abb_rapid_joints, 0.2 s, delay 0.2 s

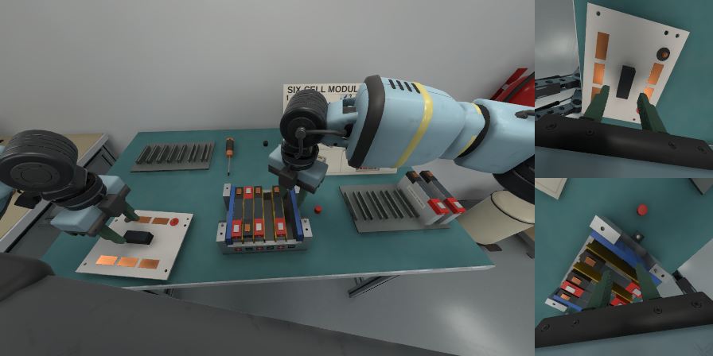R joints 123 15 -94 98 -83 87 -70, 453 -6 124, 1 0 -100, -45 -89 0, 38. L joints 135 88 -111 137 90 -89 144, 323 368 95, -1 -1 -100, 100 8 -1, 46. Torso joints 423. Base. Head 9 48. Camera 184 12 480, 66 11 -74, 16 -99 0
T_ROB_R: MoveAbsJ [122.6,14.6,-94.5,98.3,-83.3,86.5,-70.0], vmax, fine, tool0;
T_ROB_R: g_MoveTo 37.7;
T_ROB_L: MoveAbsJ [135.0,87.6,-111.1,137.1,90.4,-88.6,144.1], vmax, fine, tool0;
T_ROB_L: g_MoveTo 45.9;
Set_torso [422.8];
Set_base [0.0,0.0,0.0];
Set_head [9.0,47.7];

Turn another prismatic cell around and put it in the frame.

T_ROB_R: MoveAbsJ [125.0,30.6,-97.8,101.7,-82.5,85.7,-41.2], vmax, fine, tool0;
T_ROB_L: MoveAbsJ [135.4,87.7,-110.8,137.2,90.7,-89.0,144.2], vmax, fine, tool0;
Set_torso [420.8];
Set_base [0.0,0.2,0.0];
